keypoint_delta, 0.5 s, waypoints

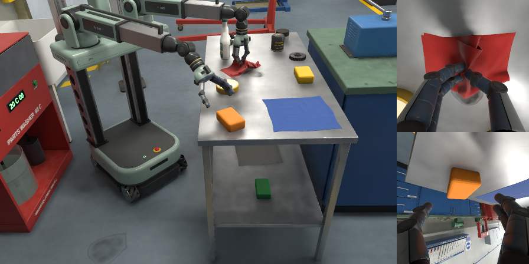R 42 658 1184, 51 67 -54, 73 0 68, 116, tips 0 -67 145, 12 66 147, -12 66 147. L 179 705 1652, -3 100 -2, 84 3 54, 0, tips 0 10 145, 12 -4 146, -12 -4 146. Camera 1553, -4 57 82, 100 6 0

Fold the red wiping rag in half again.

R500500500497501497504500503t500500500i500501500m500501500 L523426515517497511517501511t500492497i500507497m500507497
